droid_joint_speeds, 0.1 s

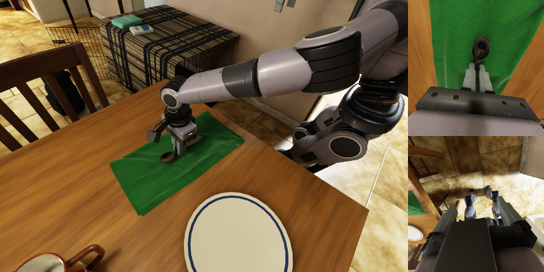R joints 103 6 -85 86 103 -97 81, 403 18 1059, 0 0 -100, 0 -100 0, 94. L joints 64 85 -94 68 -81 61 67, 329 647 794, 1 0 -100, 100 -8 1, 10. Torso joints 378. Camera 39 888 1278, 42 -51 -75, -73 -68 6

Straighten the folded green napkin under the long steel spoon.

[0.00, -0.01, 0.00, -0.01, 0.00, 0.00, 0.00, 0.00, 0.00, -0.03, 0.00, -0.05, 0.02, 0.00, -0.03, 1.00, 0.000]
